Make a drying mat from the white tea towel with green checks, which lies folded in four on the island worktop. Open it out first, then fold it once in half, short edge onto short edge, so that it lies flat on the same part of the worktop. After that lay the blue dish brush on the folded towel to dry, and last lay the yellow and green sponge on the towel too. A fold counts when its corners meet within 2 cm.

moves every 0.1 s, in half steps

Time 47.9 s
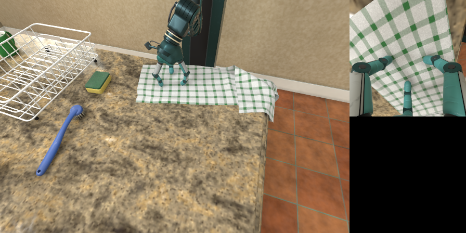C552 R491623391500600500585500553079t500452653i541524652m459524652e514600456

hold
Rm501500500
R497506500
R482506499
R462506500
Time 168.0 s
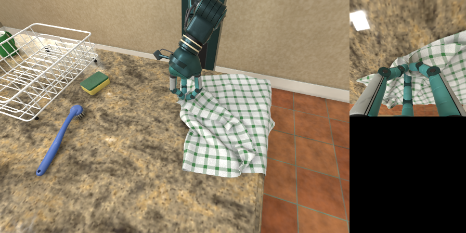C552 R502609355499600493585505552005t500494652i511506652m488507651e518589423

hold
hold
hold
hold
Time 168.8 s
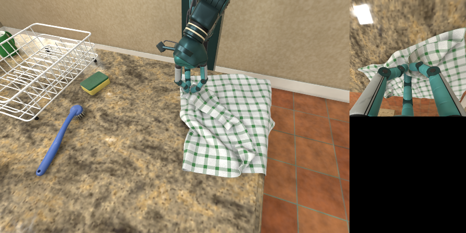C552 R507603358500599486580509559005t500494652i511506652m488507651e520591425

R551432528480478504500
R552434529480478504500
R556444530482478502500
R562456533485480502500
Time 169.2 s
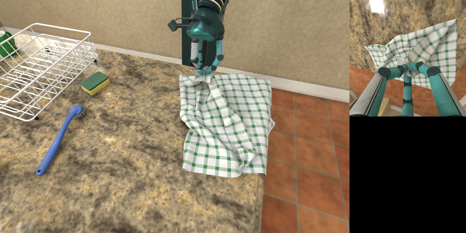C552 R518589363501596472570520569005t500494652i511506652m488507651e525593427

R571474535489482500500
R575492540493484499500
R575510540497486497500
R572524537501490496500
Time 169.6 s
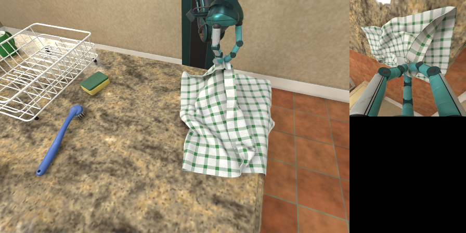C552 R533587371504594466562524575005t500494652i511506652m488507651e533596432

R565536533504492496500
R558542529506494497500
R551550528507494498500
R545554525507496498500
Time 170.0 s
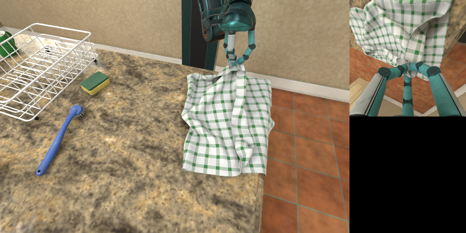C552 R544593376507595468559521578005t500494652i511506652m488507651e537600440

R538556521507496498500
R535554518507498498500
R530550517508498500500
R525542515
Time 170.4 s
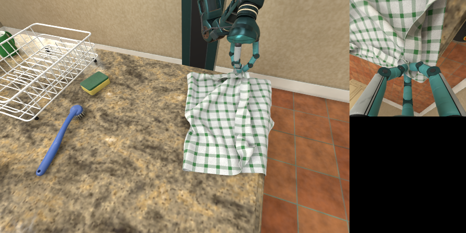C552 R552606381509596474557516580005t500494652i511506652m488507651e537604448

R514526508503498500500
hold
hold
R500498500
hold
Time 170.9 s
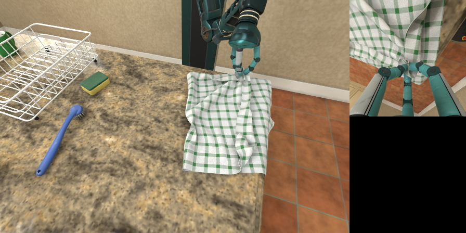C552 R554609382509597476557515581005t500494652i511506652m488507651e537605450

hold
hold
R501502501
R510512507
R520524513501502499500
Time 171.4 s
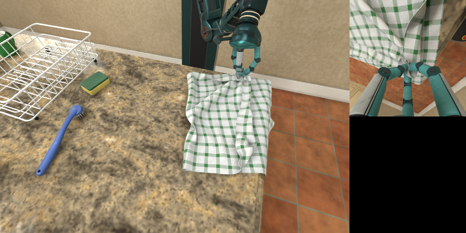C552 R556611383509597476557515581005t500494652i511506652m488507651e537605450

R529530519
R529532519501500496500
R529532519
R525528515i466480471m531482474
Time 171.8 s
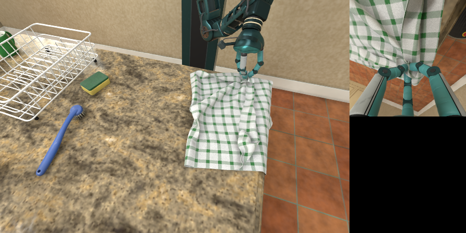C552 R562617387511597476557513581005t500494652i511506652m488507651e537607455

R516518509t500517487i475486481m522487483
R507506504501502499500t500495497i496498495m503498496
Rt500480500i512507500m489506501
Rt500477502i515509502m486508502
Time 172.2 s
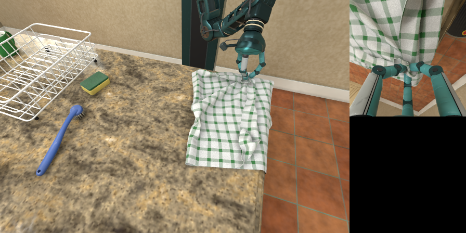C552 R563619388511597477558513580018t500483651i514508650m485509650e537607457

Rt500481503i516509503m485508503
Rt500493501i508504501m493504501
Rt500499500i502501500m499501500
Rt500501500
Rt500501500
Rt500501500
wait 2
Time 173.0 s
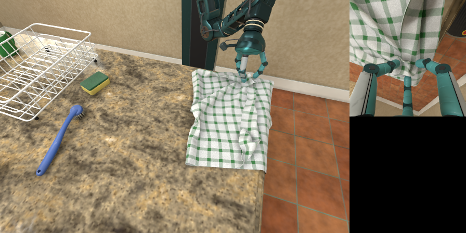C552 R563619388511597477558513580041t500471653i525514652m475514652e537607457

R499476499t500494500i505503500m495503500
R494452495t500497500i502501500m497502500
R479436481501506501500t500492500i506504500m493504500
R459438468504512501500t500489500i509505500m490506500
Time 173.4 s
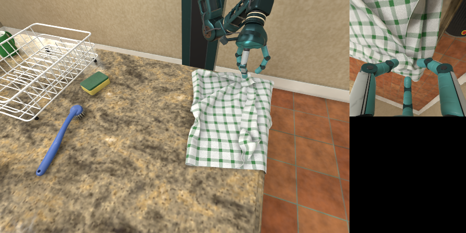C552 R562611386511597477559513580049t500467653i528516652m471516652e540605452

R433458449507522501500t500485500i514508500m487508500
R414484437510528504500t500484500i515509500m485508500
R404498433510532504500
R405500434507534501500
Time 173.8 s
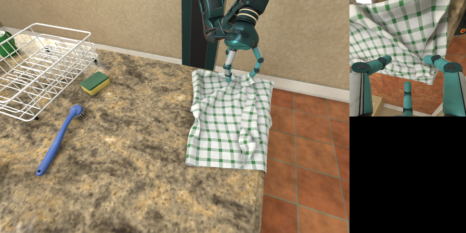C552 R546606375505598482572509568085t500449653i544525652m456525653e537599439

R413500438504536498500
R420498442501538499500
R424498446500538500500
R429500450500538500500
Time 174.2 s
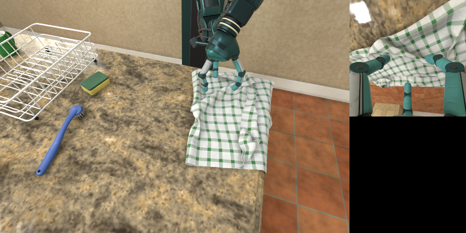C552 R529606363502599483588506548089t500447653i546526652m454526652e531593429

R434504453503536497500
R440508456506536497500
R450512459508536497500
R459516465511534497500
